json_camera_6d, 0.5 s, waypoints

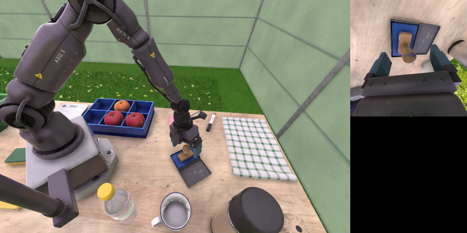R 43 118 520, 15 84 52, 75 25 -61, 92. Camera 530, 0 -72 -70
{"arm": {"position": [0.043, 0.118, 0.520], "rotation": [0.645, -0.481, 0.594, 0.750, 0.247, -0.614], "gripper": 0.092}}

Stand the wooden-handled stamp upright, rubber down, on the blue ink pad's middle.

{"arm": {"position": [0.031, 0.046, 0.476], "rotation": [0.645, -0.481, 0.594, 0.750, 0.247, -0.614], "gripper": 0.094}}
